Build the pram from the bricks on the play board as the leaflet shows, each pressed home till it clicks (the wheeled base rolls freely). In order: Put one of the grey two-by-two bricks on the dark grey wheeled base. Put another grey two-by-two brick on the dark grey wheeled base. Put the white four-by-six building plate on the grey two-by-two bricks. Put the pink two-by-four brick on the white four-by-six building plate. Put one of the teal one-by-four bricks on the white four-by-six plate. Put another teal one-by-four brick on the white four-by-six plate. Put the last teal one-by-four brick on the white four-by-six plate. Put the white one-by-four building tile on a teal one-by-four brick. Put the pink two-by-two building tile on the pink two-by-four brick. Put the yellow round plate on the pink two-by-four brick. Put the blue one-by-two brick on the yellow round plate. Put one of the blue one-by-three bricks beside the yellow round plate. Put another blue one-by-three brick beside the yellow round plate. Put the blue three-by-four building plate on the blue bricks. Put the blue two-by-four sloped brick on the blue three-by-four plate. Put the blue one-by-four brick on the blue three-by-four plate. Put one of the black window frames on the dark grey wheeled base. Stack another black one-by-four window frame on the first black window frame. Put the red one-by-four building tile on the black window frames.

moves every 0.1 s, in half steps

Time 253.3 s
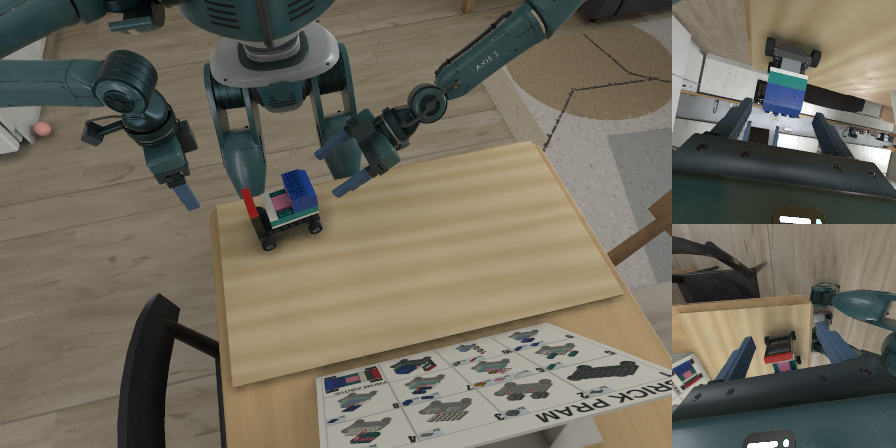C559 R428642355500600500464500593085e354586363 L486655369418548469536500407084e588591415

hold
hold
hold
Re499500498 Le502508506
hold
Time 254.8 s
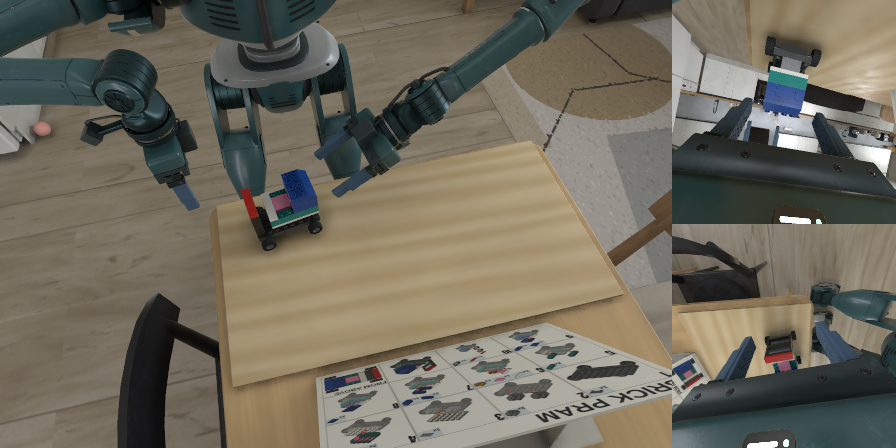C559 R428641355500600500464500593085e354585363 L486655369418548469536500407084e590595419

Le505530522
Le504532524
Le501532523
R490496501 L503496503503500495500
R471488501 L513486506508500480500e504484505
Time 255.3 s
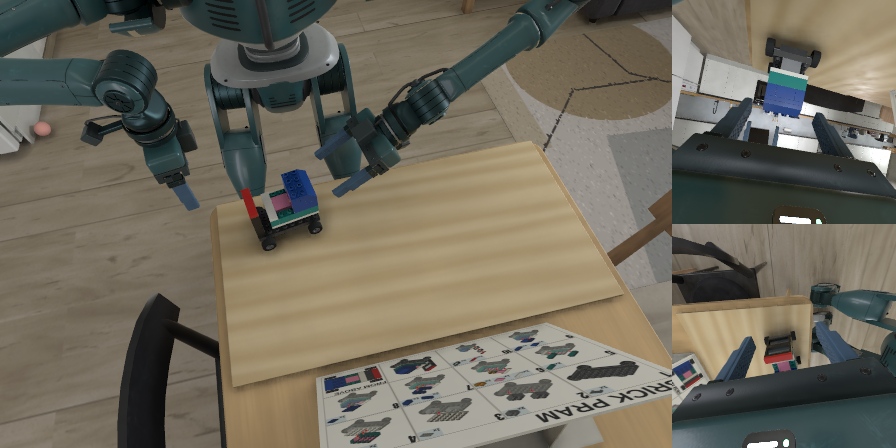C559 R427641355500600500464500593085e353585363 L486655369419549469536500407084e590601424

R465486503 L521476508514502466500e503470497
R478492503 L526476508517500456500e499468484
L526480508518500452500e492466463
L526482508519500450500e486460446
Re502496499 L527482512521500449500e479456437
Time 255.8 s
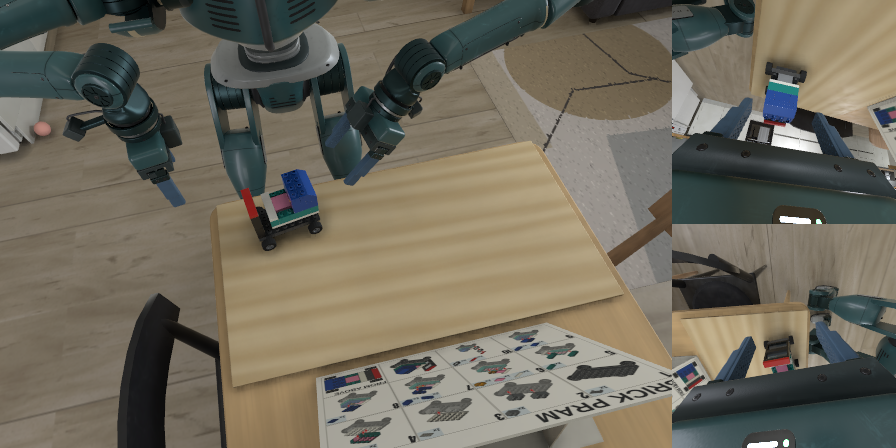C559 R423639355500600500464500593085e349585367 L492649371444580479535500406084e589593417

L528480514521500449500
L530480513521500449500
L531474511521500449500
L530470513519500454500
L530470513518500458500
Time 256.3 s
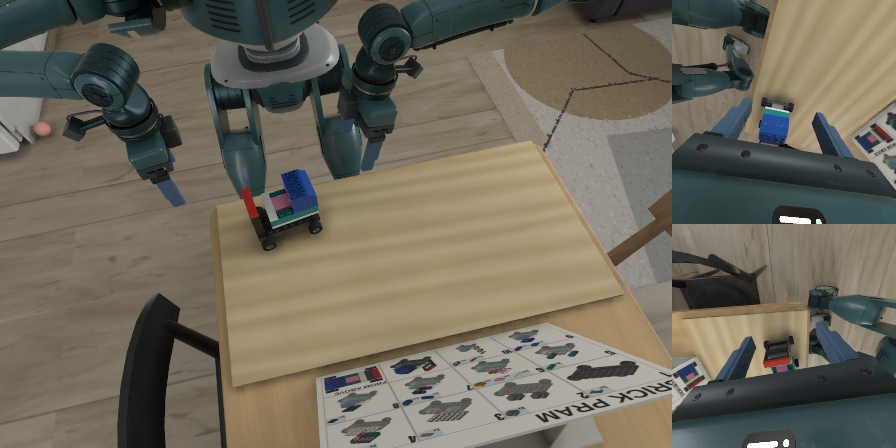C559 R423639355500600500464500593085e349584367 L501643374486599495536500407084e580580400

L525476511513502468500
L512488504507502483500
L503496503503500495500
hold
hold
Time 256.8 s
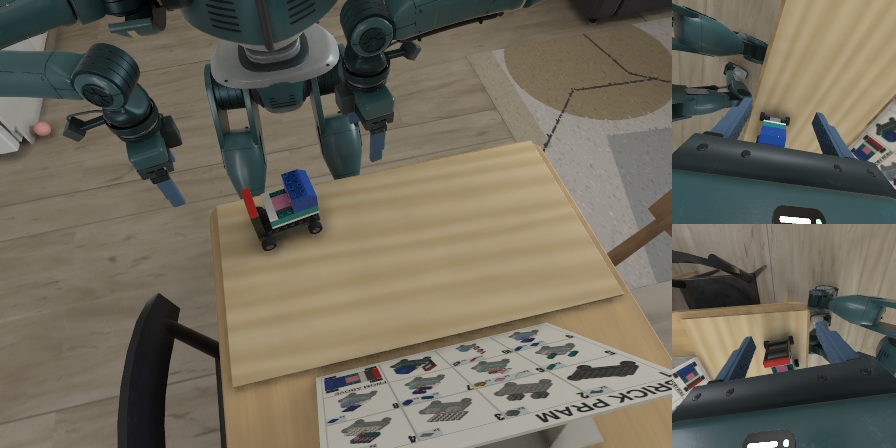C559 R423640355500600500464500593085e349584367 L504639376501600501536500407084e576575396

hold
hold
hold
hold
hold
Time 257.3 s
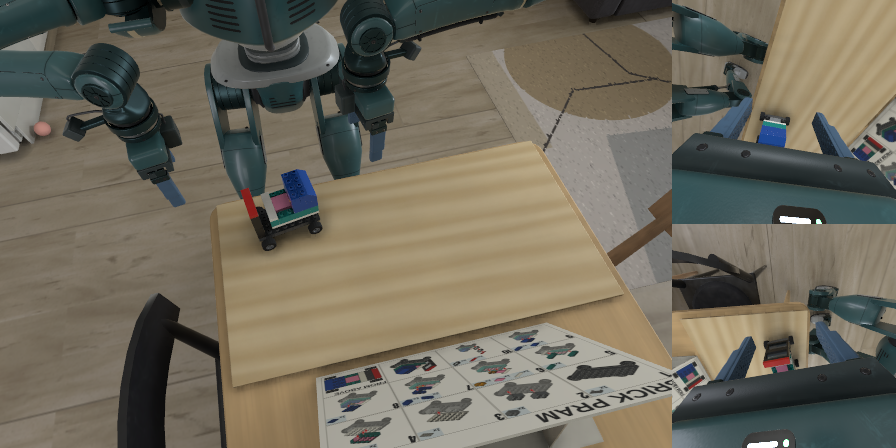C559 R423640355500600500464500593085e349584367 L504640376501600501536500407084e576575396

hold
hold
hold
hold
hold
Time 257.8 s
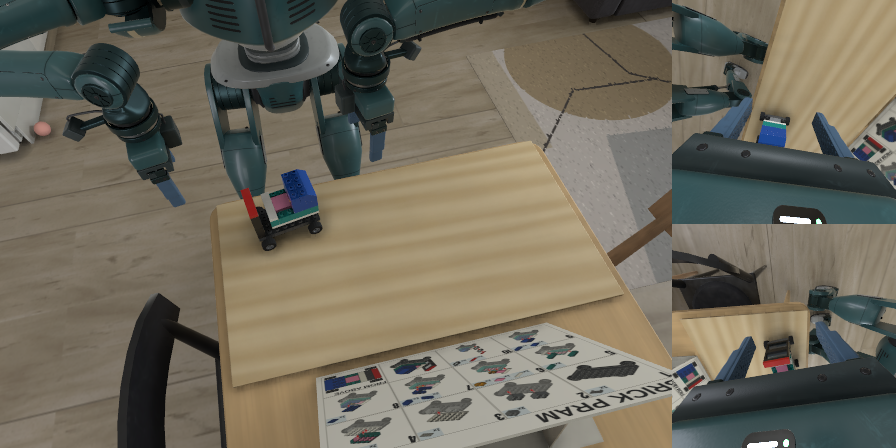C559 R423640355500600500464500593085e349584367 L504640376501600501536500407084e576575396

done
